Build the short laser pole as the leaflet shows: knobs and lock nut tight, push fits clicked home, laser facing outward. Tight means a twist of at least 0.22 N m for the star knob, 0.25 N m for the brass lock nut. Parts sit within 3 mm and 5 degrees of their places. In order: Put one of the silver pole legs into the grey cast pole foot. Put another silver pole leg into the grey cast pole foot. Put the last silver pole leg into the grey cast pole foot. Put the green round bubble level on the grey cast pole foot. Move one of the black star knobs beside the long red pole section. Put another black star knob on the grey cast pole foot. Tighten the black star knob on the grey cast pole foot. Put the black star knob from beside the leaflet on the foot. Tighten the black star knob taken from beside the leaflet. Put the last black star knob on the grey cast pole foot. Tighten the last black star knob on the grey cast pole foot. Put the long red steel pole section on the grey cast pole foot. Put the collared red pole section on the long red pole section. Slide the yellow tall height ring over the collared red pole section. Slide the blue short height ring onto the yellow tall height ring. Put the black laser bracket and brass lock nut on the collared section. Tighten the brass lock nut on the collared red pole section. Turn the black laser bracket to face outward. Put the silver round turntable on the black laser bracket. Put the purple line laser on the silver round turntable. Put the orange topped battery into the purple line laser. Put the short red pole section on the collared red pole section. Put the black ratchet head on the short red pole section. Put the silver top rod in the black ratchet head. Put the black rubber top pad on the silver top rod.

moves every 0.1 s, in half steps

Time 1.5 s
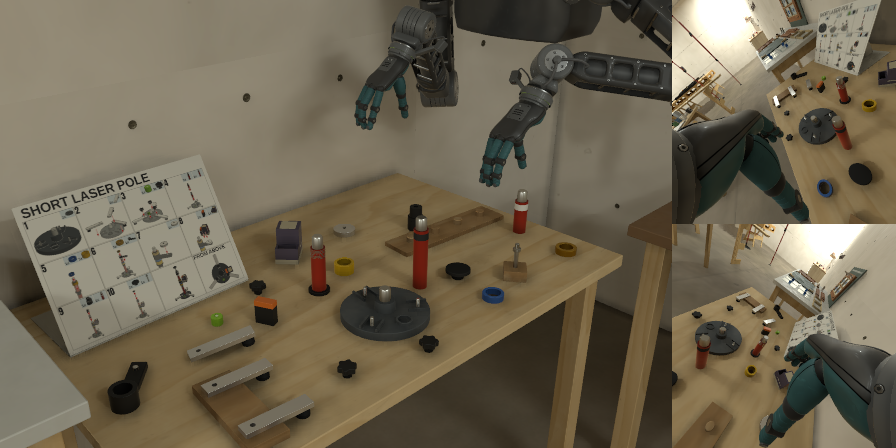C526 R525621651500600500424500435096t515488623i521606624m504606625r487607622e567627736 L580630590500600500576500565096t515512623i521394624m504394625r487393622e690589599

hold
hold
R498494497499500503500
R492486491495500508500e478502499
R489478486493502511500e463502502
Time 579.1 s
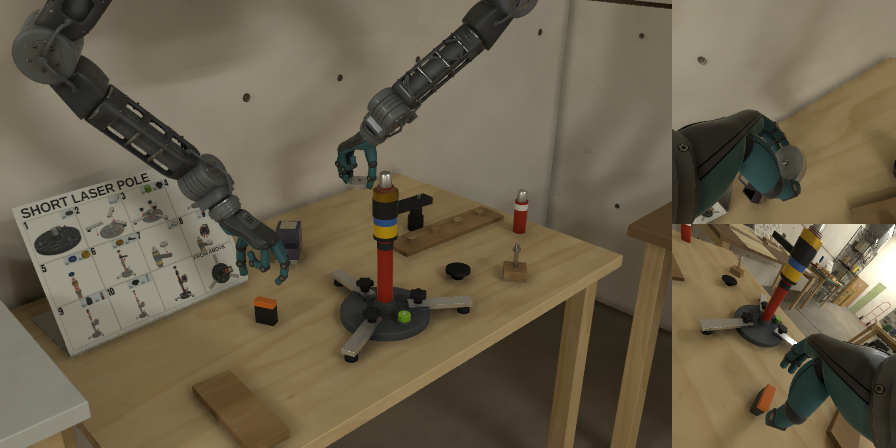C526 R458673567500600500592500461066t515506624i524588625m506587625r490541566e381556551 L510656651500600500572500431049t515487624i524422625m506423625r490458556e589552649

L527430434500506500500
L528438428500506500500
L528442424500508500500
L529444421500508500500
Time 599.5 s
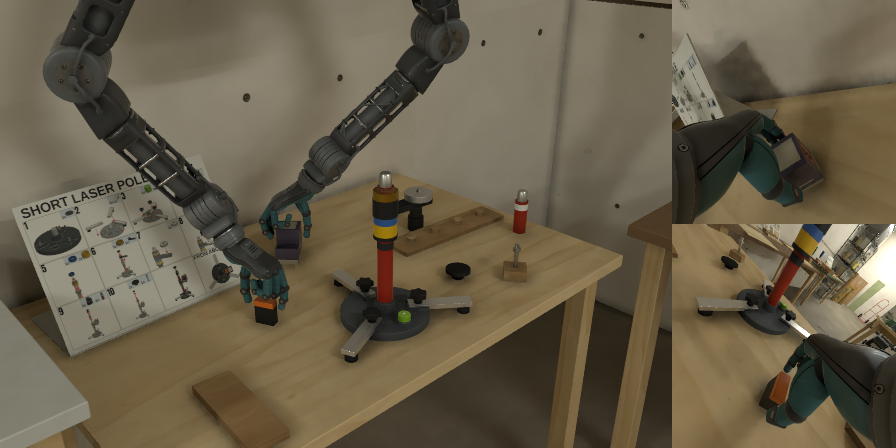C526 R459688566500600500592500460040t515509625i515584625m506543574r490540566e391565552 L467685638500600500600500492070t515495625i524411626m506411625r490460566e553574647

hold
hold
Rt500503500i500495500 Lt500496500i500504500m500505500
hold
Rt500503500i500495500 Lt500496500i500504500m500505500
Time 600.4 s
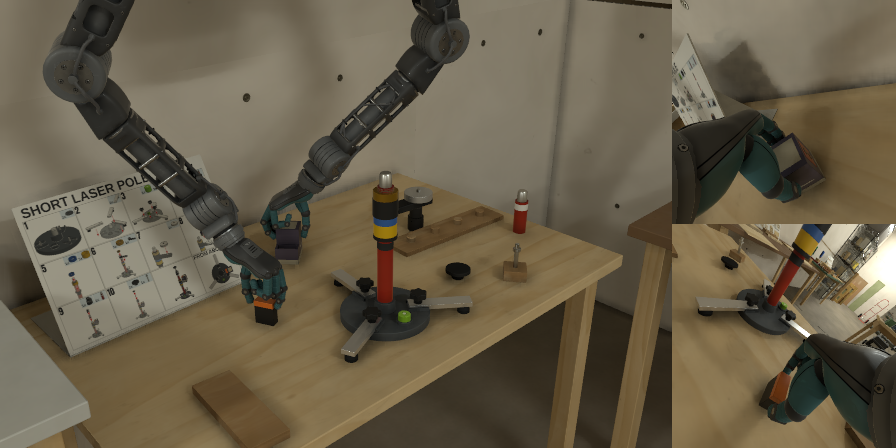C526 R459688566500600500592500460030t515514625i515575625m506543574r490540566e391565552 L467685638500600500600500492055t515489625i524418626m506419625r490460566e553574647

Rt500505500i500495500 Lt500496500i500505500m500499500
Rt500505500i500495500 Lt500501500i500505500
Rt500505500i500497500 Lt500497500i500502500m500503500
Rt501507499i501493499m500500499 Lt501488499i499505499m500508499r500500498
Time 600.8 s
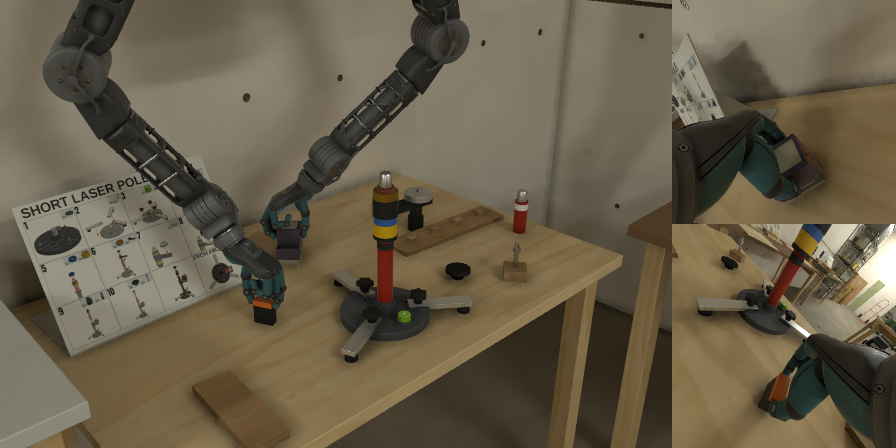C526 R459688566500600500592500460025t515518625i515572626m506543574r490540566e391565552 L467685638500600500600500492053t515488625i524421626m506420625r490460566e553574647

Rt501514497i502485496m500500497r500500497 Lt501480497i499508499m500511498r500500497
Rt502520495i503479494m500500497 Lt501479496i499509498r500500497
Rm500500497r500500497 Lt501478496i499511498m500511497r500500497
Rt501521495i502479494m500500497r500500497 Lr500500497
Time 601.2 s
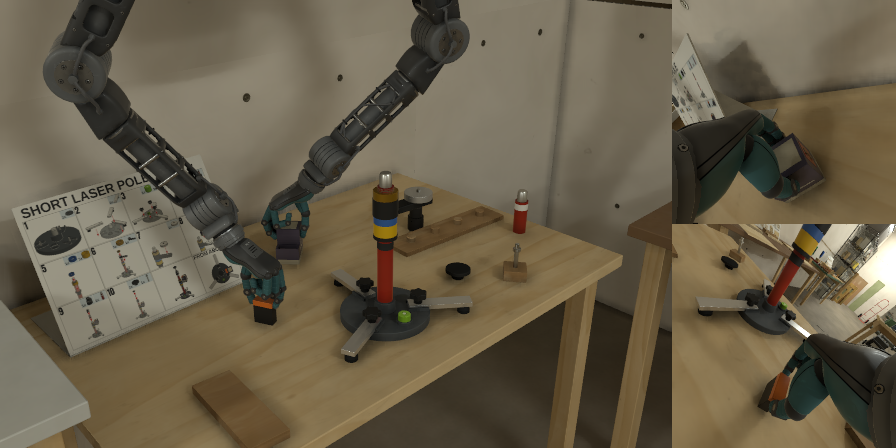C526 R459688566500600500592500460023t515519624i516570625m506543571r490540563e391565552 L467685638500600500600500492049t515485624i524422625m506422625r490459563e553574646

Rm500500497 Lr500500497
Rm500500497r500500497 Lr500500497
hold
Rm500500497r500501497 Lr500499497
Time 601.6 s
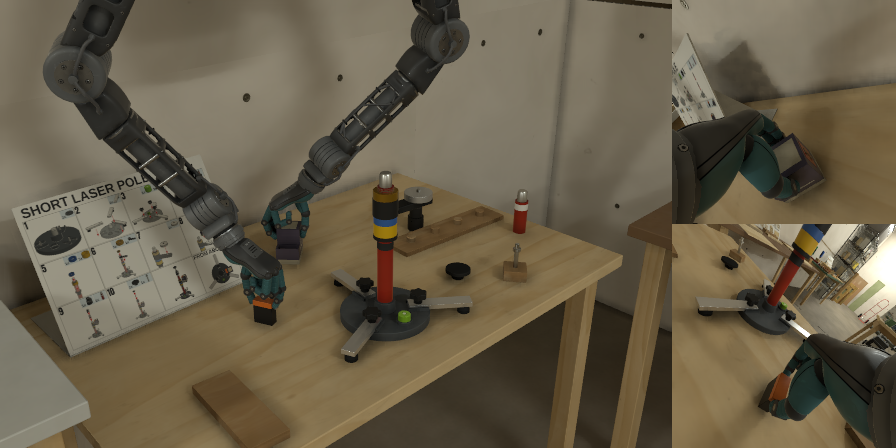C526 R459688566500600500592500460023t515519624i514570625m506543567r490540559e391565552 L467685638500600500600500492049t515486624i524422625m506422625r490459559e553574647

L500488500
Rm500500497r500501498 L504464500500502500500
L513438494500506500500r500499499
L524416485500510500500
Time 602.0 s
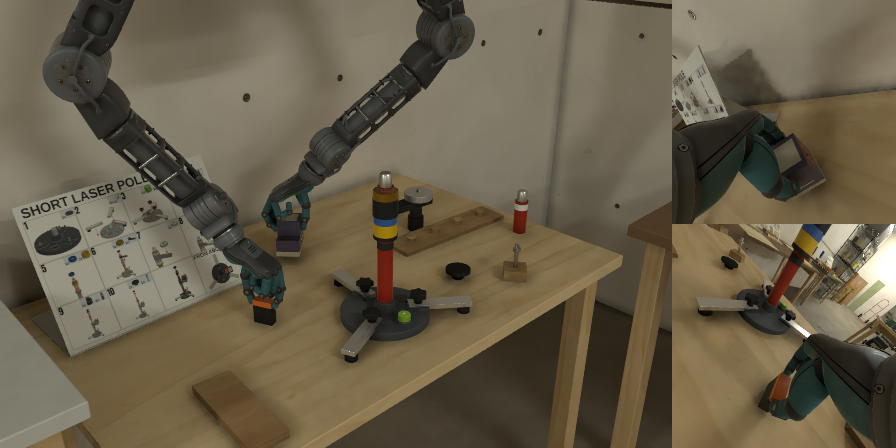C526 R459688566500600500592500460023t515519624i514570625m506543564r490541557e391565552 L468678638500600500599500490049t515486624i524422625m506422625r490458557e558571650

Rm500502499r500501499 L532404475498512501500
L540406473498516501500
L545412474500518500500
L546414469502520499500
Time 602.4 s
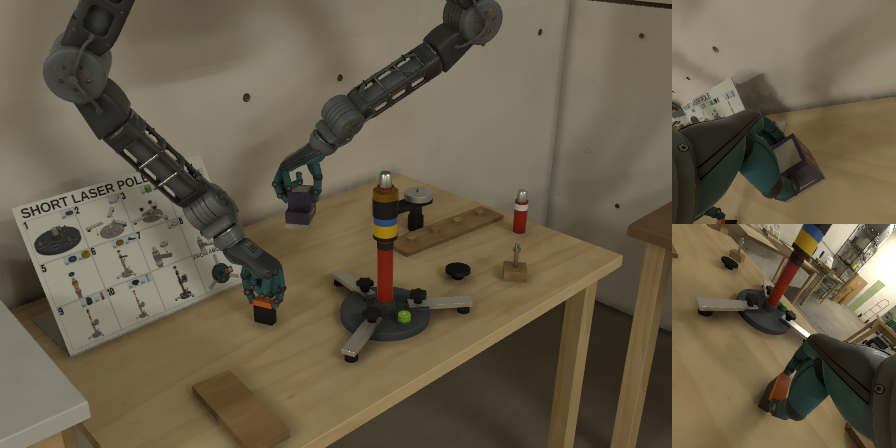C526 R459688566500600500592500460024t515519624i514570625m506545563r490542556e391565552 L477657632500600500598500479049t515486624i524422625m506422625r490458556e573564650

L546416469502520499500
L548420468500520500500
L553424464500522500500
L558430457500526500500
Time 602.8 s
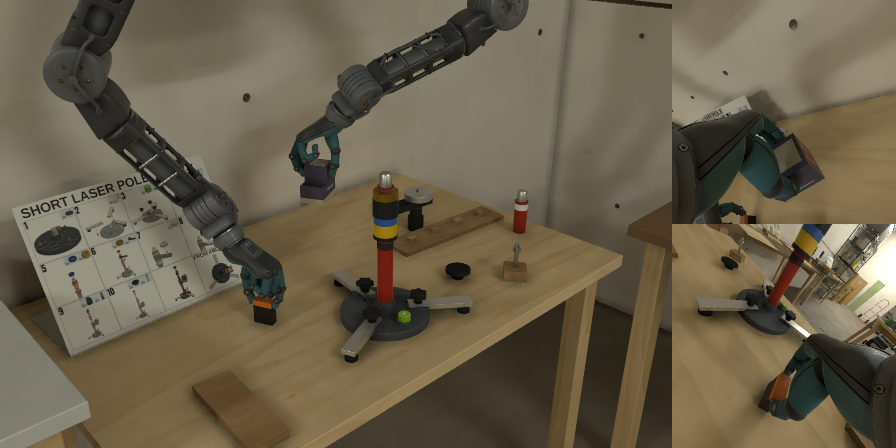C526 R459688566500600500592500460024t515519624i514570625m506545563r490542556e391565552 L487640625500600500593500463049t515486624i523422625m506422625r490458556e584557647

L564438448500528500500
L569442445502530499500
L571446444502530499500
L572448446500530500500
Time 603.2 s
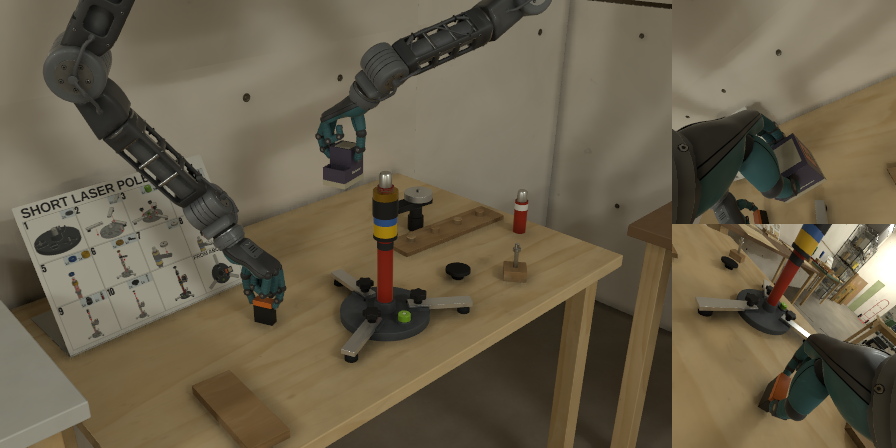C526 R459688566500600500592500460024t515519624i514570625m506545563r490542556e391565552 L502627614500600500583500444049t515486624i523422625m506422625r490458556e594551638

L574450445500532500500
L575452442502530499500
L573460436502528499500
Rt500521495r500501500 L572470434500524500500
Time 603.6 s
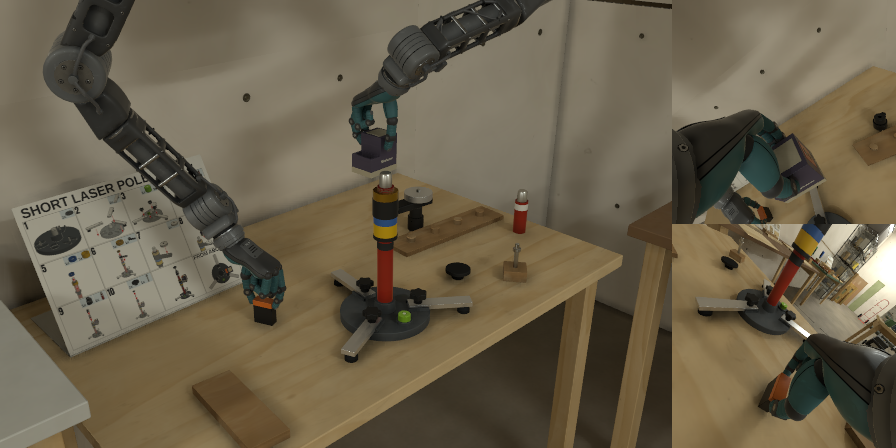C526 R459688566500600500592500460024t515519624i514570625m506545563r490542556e391565552 L519616601499600500568501426049t515486624i523422625m506422625r490458556e601543630

L571484432500520500500
L571498428500516500500
L561504431500512500500
L544504446499508498500
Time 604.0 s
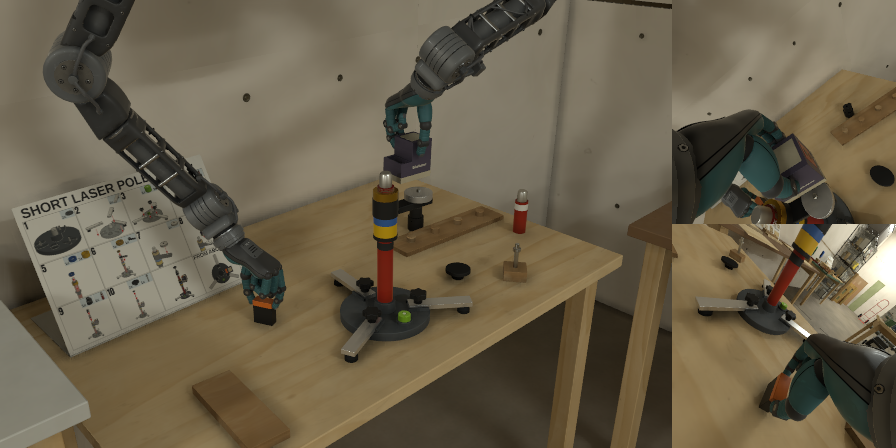C526 R459688566500600500592500460024t514519624i514570625m506545563r490543556e391565552 L533615586498600500558501418049t515486624i523422625m506422625r490458556e604539623

L528502469
L511502488500502500500
hold
hold
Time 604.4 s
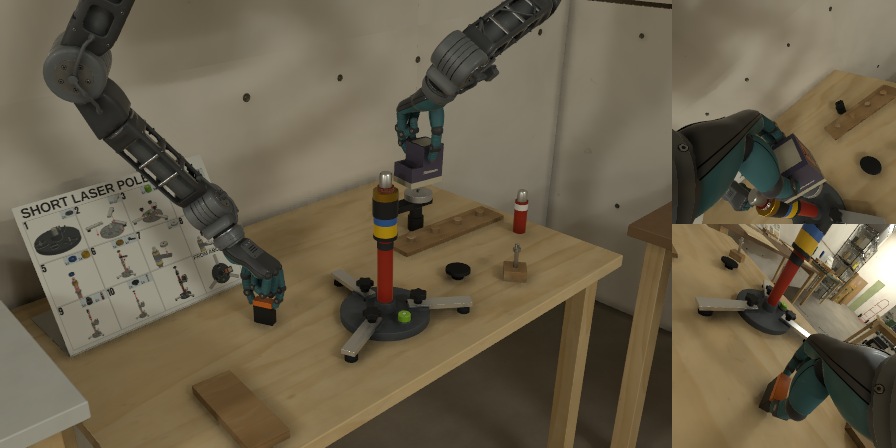C526 R459688566500600500592500460024t514519624i514570625m506545563r490543556e391565552 L537616582498600500556501417049t515486624i523422625m506422625r490458556e605539621

L500498500
Lt502479496m499511497r500499500
hold
hold
L500500500
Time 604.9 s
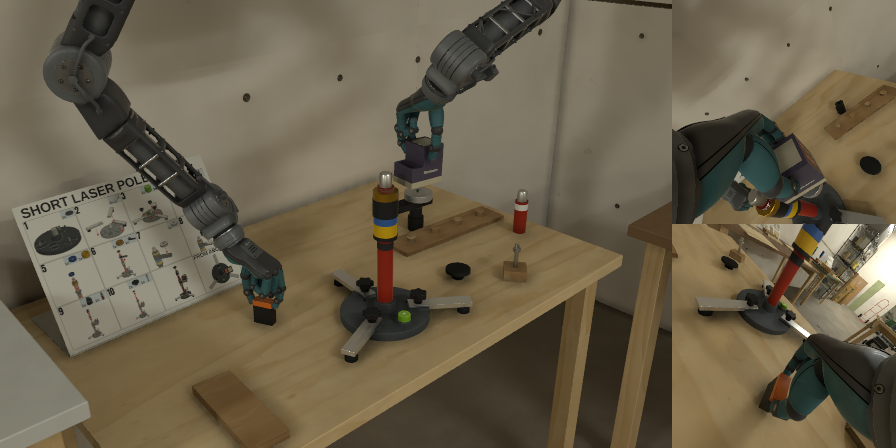C526 R459688566500600500592500460024t514519624i514570625m506545563r490543556e391565552 L537616582499600500556501417049t515486624i523422625m506422625r490457556e605539621

L498506501501500497500
L498510501
R500500500 L500510500
L500510500499500498500
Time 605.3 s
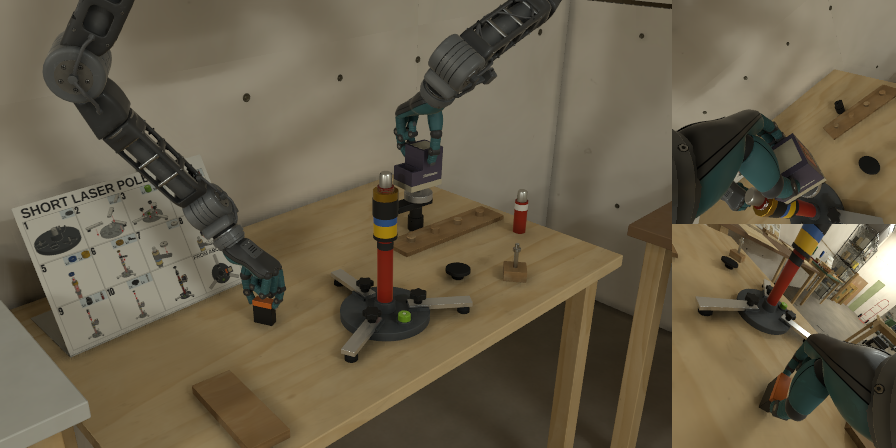C526 R459688566500600500592500460024t514519624i514570625m506545563r490543556e391565552 L537618582500600500556500417049t515486624i523422625m506422625r490457556e604540620

L500510500
L500508500
L500504500
L500504500
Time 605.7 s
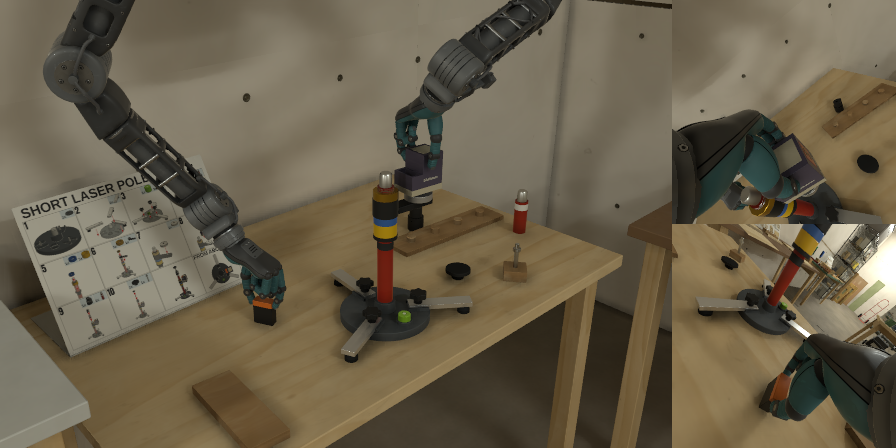C526 R459688566500600500592500460024t514519624i514570625m506545563r490543556e391565552 L537620582501600500556500417049t515486624i523422625m506422625r490457556e603541620

hold
L500502500
L498502501
L498504501
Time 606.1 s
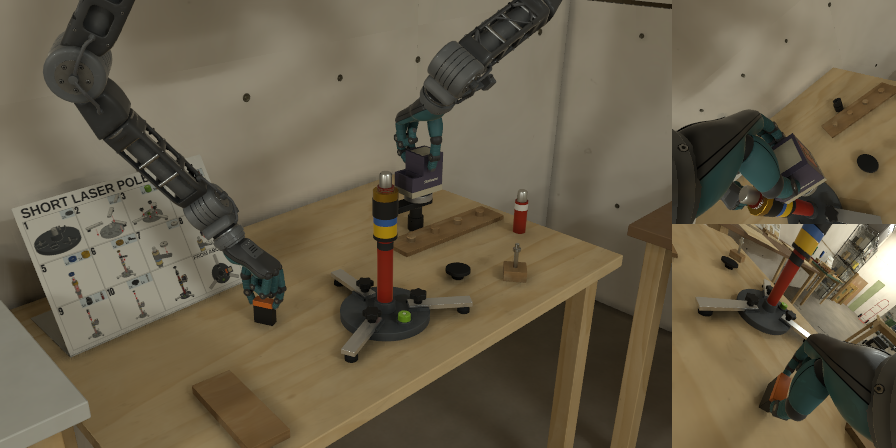C526 R459688566500600500592500460024t514519624i514570625m506545563r490543556e391565552 L537620582501600500556500417049t516486624i523422625m506422625r490457556e603541620

L500504500
hold
hold
Lt500479496i500511499
hold
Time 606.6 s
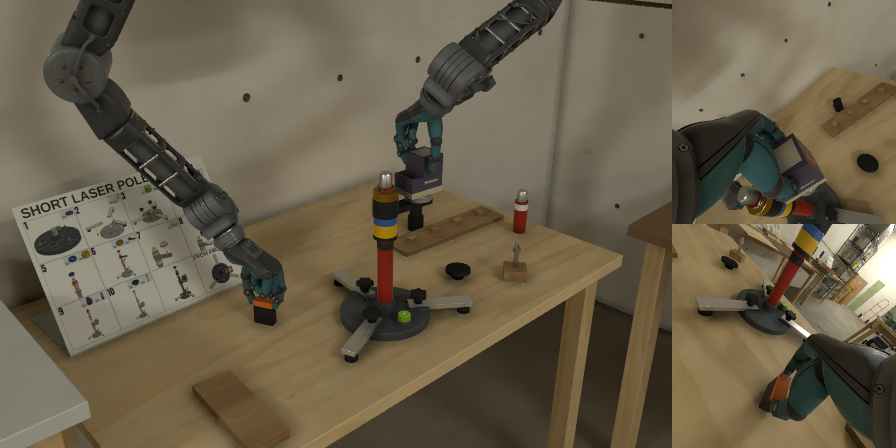C526 R459688566500600500592500460024t514519624i514570625m506545563r490543556e391565552 L537621582501600500556500417049t516486624i524422625m506422625r490457556e603541620

hold
hold
L500502500500502500500
hold
L500504500500502500500
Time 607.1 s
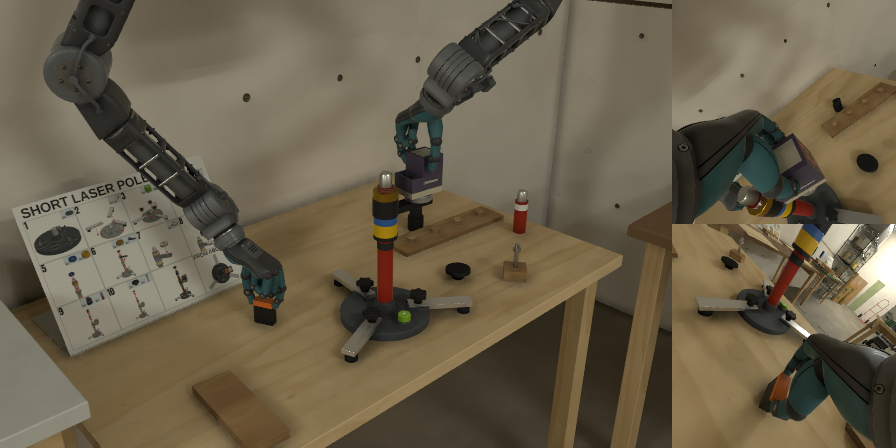C526 R459688566500600500592500460024t514519624i514570625m506545563r490543556e391565552 L537621582501600500555500417049t515486624i524422625m506422625r490457556e603541620

L498506501
L498506501
L500506500
L500508500
hold
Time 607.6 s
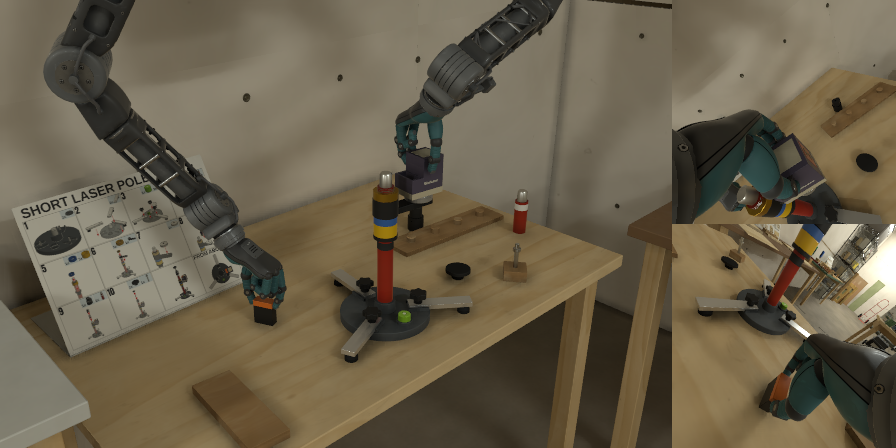C526 R459688566500600500592500460024t514519624i514570625m506545563r490543556e391565552 L537621582501600500555500416048t515486624i524423625m506423625r490457556e603541619

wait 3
L498506501
L498504501
L500502500
L500500500
L499498498
L499496498
hold
hold
Lt500483498i499508499m500508499
Lt500494500i500503500m500503500
Lt500501500i500499500m500499500
Lt500503500i500497500m500497500
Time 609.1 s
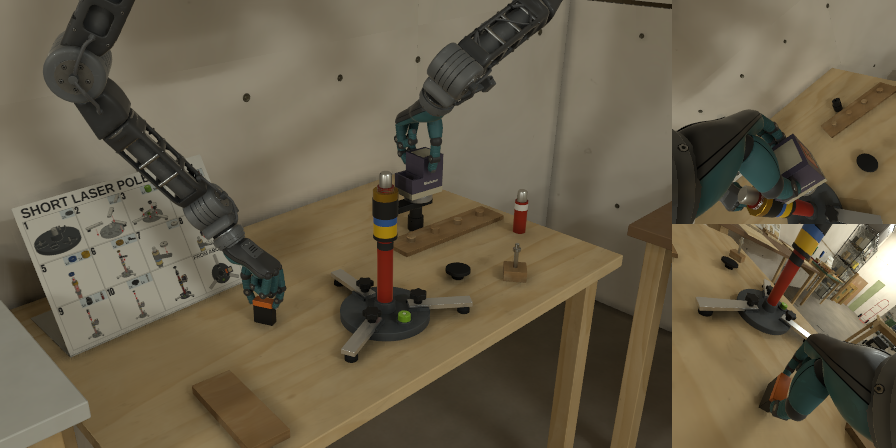C526 R459688566500600500592500460024t514519624i514570625m506545563r490543556e391565552 L537621582500600500555500416051t516488625i524422626m506422625r490457556e603541619

L500500500t500505500i500495500m500495500
Lt500512500i500486500m500487500r500502504
Lt500509500i500489500m500489500r500501505
Lt500505500r500501505
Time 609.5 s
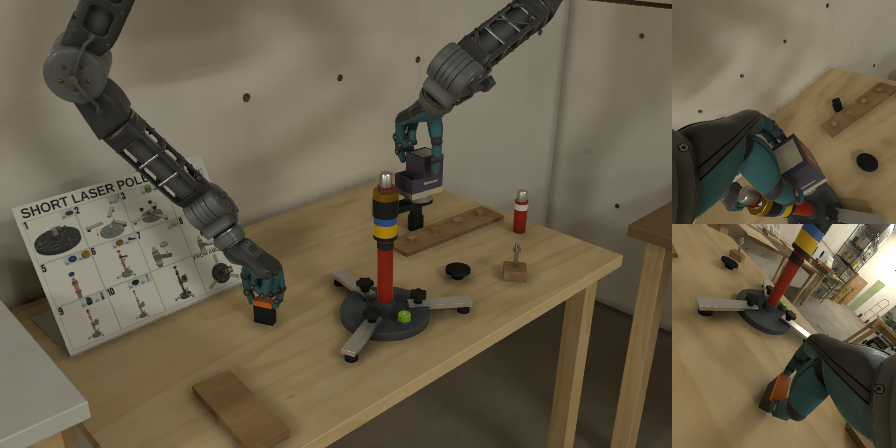C526 R459688566500600500592500460024t514519624i514570625m506545563r490543556e391565552 L537621582501600500555500416073t515498625i524409626m506410626r490458559e603541619

Lr500501505
Lr500501504
Lr500501504
hold
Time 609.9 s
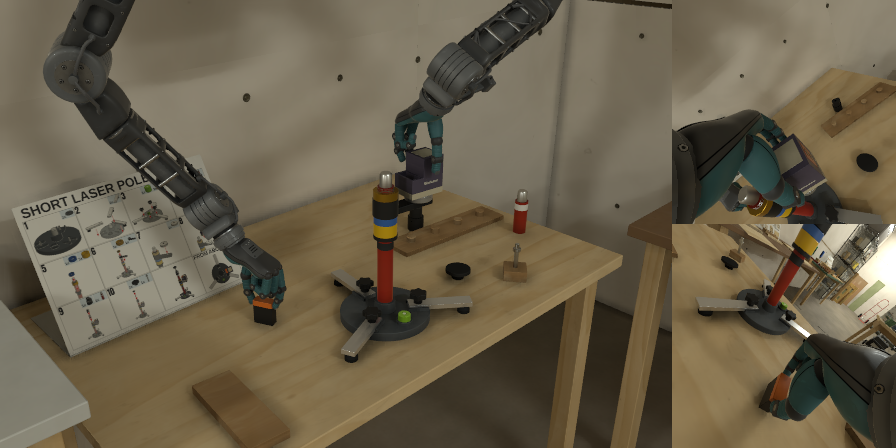C526 R459688566500600500592500460024t514519624i514570625m506545563r490543556e391565552 L537621582501600500555500416075t515498625i524408626m506408625r490459565e603541619

Lt500499500
L501498502
Rt502520496 L515488512
R500496500 L534478524500498500500
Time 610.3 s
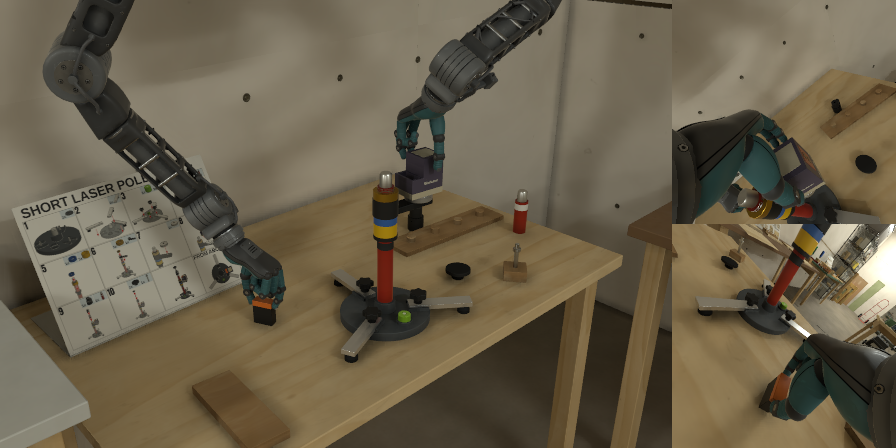C526 R459688566500600500592500460024t514519624i514570625m506545563r490543556e391565552 L539619584501600500555500416074t515498625i524408626m506408625r490460566e604540621

R501476502 L554474542500494500500e525452560
R501452502 L567476555500490500500
R504428507500502500500 L566494565500488500500
R512414509500504500500 L561516571500486500500
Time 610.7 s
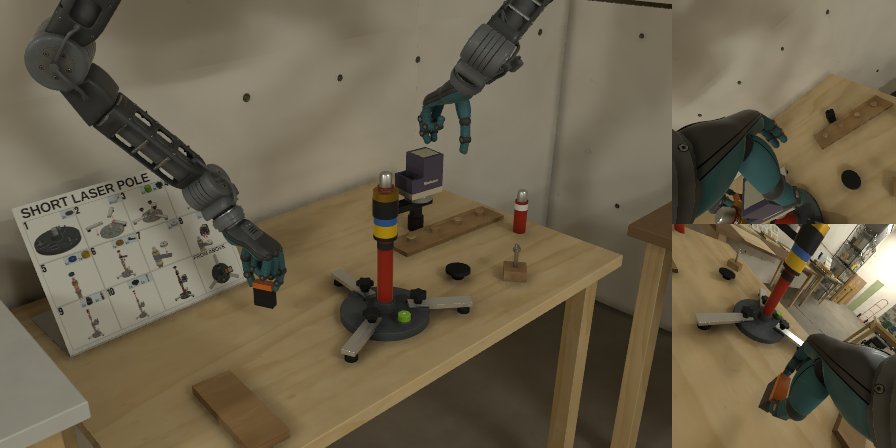C526 R460676567500600500591500459024t515519624i514570625m506545563r490543556e384560553 L553616596500600500561499421074t515498625i524408626m506408625r490460566e608529637

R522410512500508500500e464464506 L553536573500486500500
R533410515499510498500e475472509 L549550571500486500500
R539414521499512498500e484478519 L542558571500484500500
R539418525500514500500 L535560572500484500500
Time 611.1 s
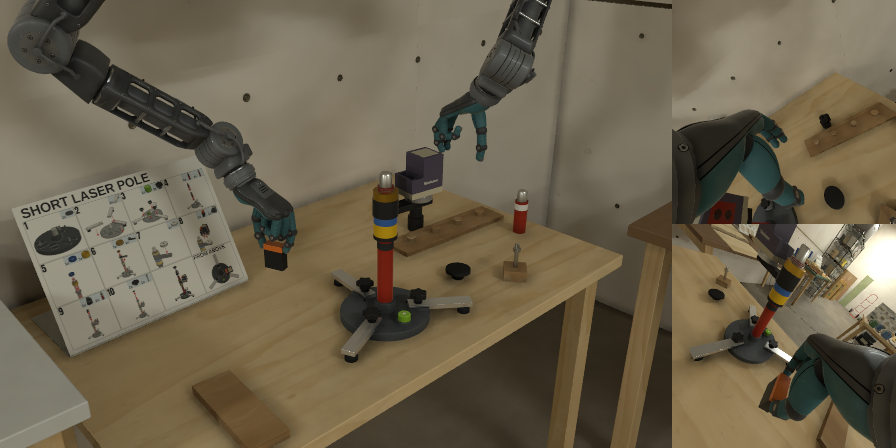C526 R467656570500600500588500452024t515519624i514570625m506545563r490543556e378553556 L563628612500600500570500429074t515498625i524408626m506408625r490460566e606523652

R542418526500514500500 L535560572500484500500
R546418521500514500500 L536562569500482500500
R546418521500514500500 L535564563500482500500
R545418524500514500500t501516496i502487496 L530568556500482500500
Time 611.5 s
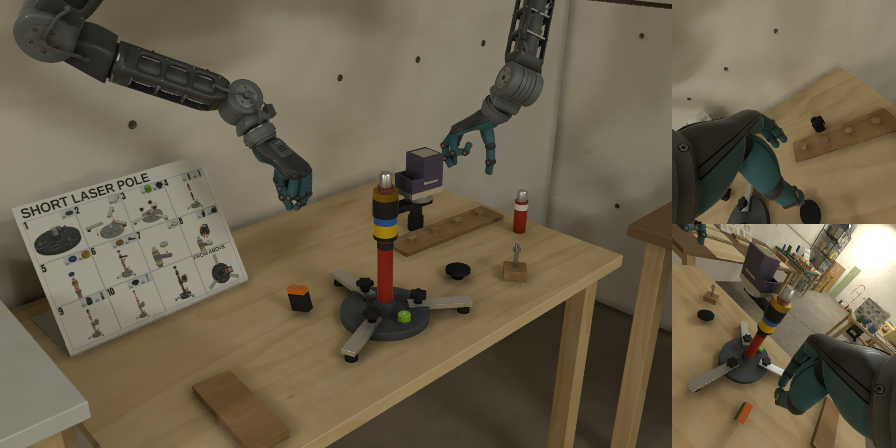C526 R477638576500600501582500443000t516537621i517551620m506545563r490543556e377550564 L570642626500600500579500439074t515498625i524408626m506408625r490460566e604521658

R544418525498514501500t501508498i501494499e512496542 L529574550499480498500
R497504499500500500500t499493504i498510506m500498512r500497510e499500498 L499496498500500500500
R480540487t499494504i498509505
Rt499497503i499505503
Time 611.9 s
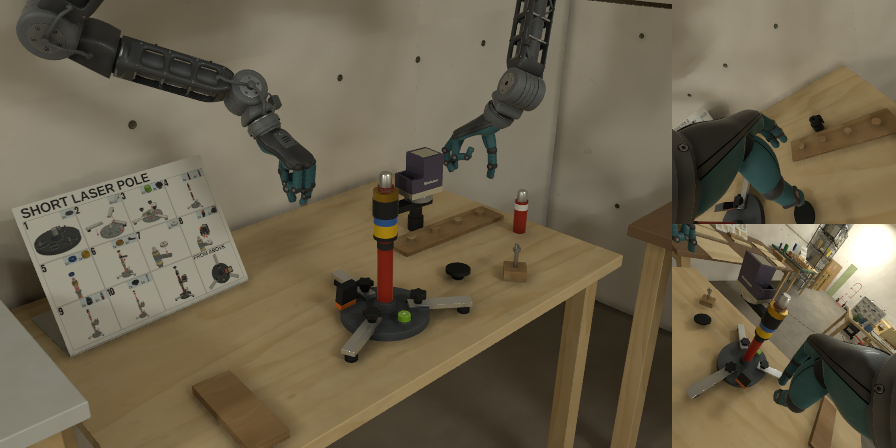C526 R478636575500600500581500441003t515533624i516559625m506543574r490540565e378549567 L571643627500600499580500440074t515498625i524408626m506408625r490460566e603522658

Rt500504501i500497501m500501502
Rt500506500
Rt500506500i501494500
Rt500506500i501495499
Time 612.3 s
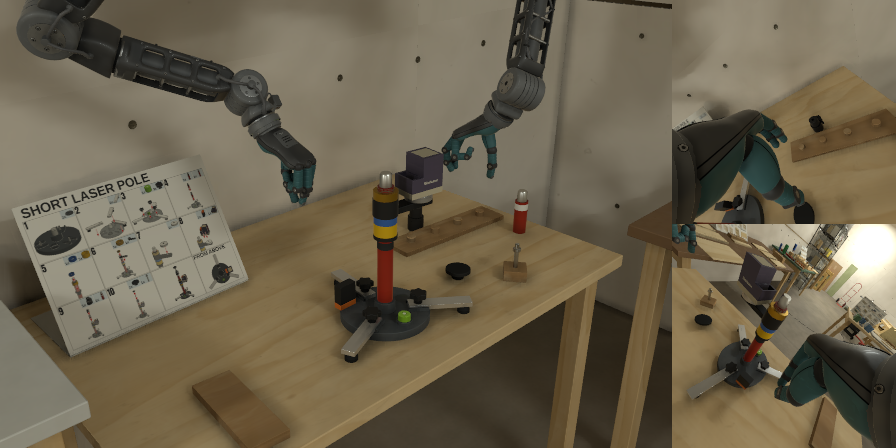C526 R478636576500600501581500442000t515539625i516554626m506544574r490540566e378549567 L571643628500600500580500440074t515498625i524408626m506408625r490460566e603522658

hold
Rt500499500i500502501m500500502
Rt499486502i499512503m499501515
Rt499467502i502535502m498518538
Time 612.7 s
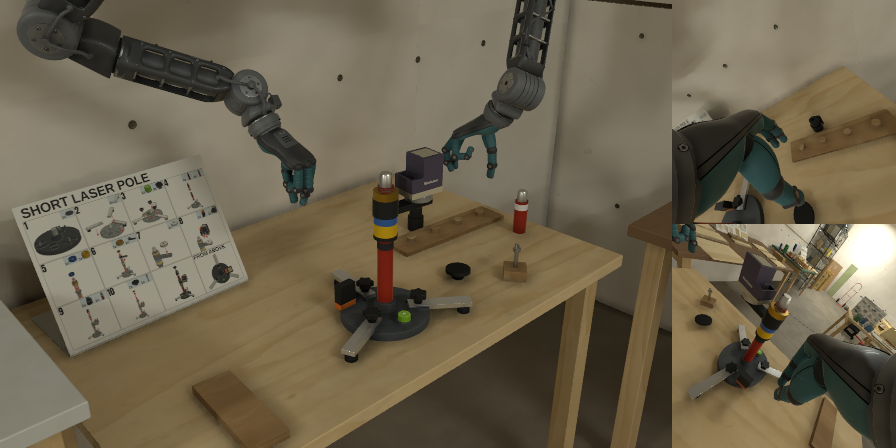C526 R478636576500600501581500442005t514533626i516561628m506543585r490540566e378549567 L571643628500600500580500440074t515498625i524408626m506408625r490460566e603522658

Rt501459500i505544499m499549546
Rt502468498i507536496m501558532
Rt501477495i506520495m502544511
Rm501518500
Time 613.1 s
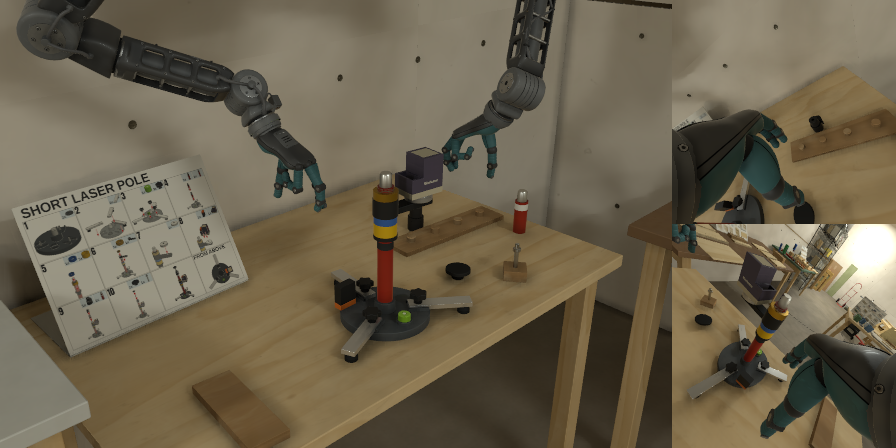C526 R478636576500600501581500442094t516492624i523601626m506603626r490540566e378549567 L571643628500600500580500440074t515498625i524408626m506408625r490460566e603522658

Rt499493498m500506499
Rm500502500
hold
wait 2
R500506500 L500506500
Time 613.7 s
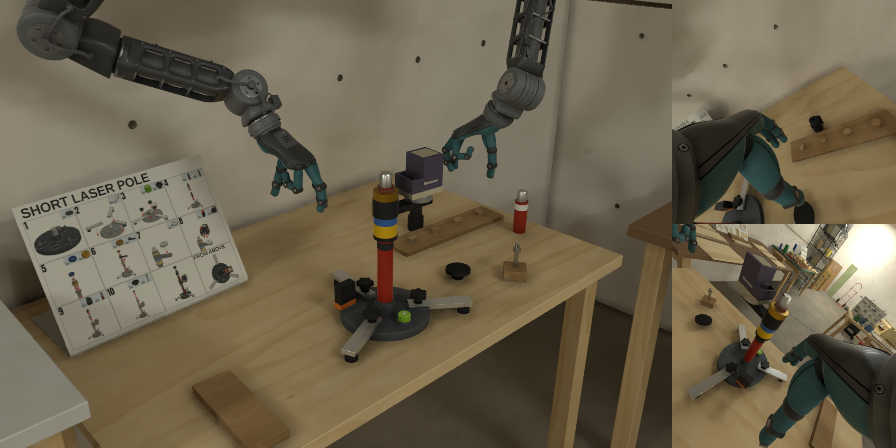C526 R478636576500600501581500442096t515488623i524601626m506606625r490540566e378549567 L571643628500600500580500440074t515498625i524408626m506408625r490460566e603522658

R500516500e499516498 L500518500e500518500
R500530500e499532498 L500532500e500532500
R500542500e500542500 L500542500e501542497
R500552500e503544501 L500550500e500548496
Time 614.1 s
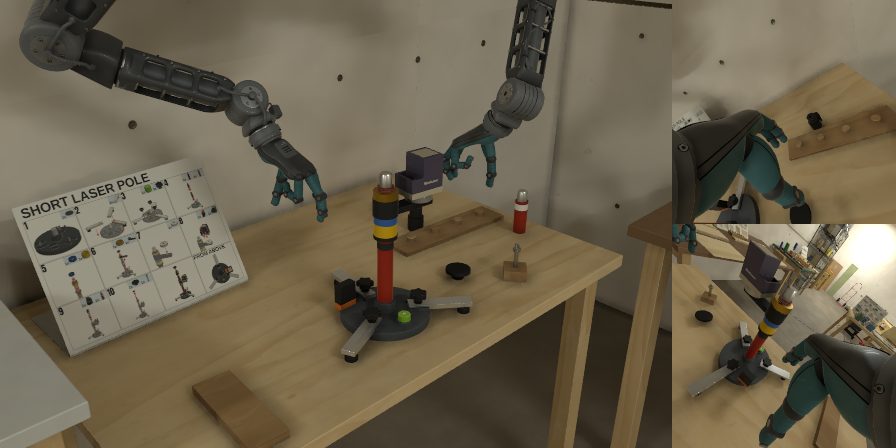C526 R478643576500600501581500442096t515488623i524601626m506606625r490540566e378555567 L571650628500600500580500440074t515498625i524408626m506408625r490460566e603528657

R500548500e503542501 L499548498e500548496
R500540500e500540500 L499542498e499542498
R500538500e498538501 L500538500e500538500
R500538500e500540500 L501538502e501538502
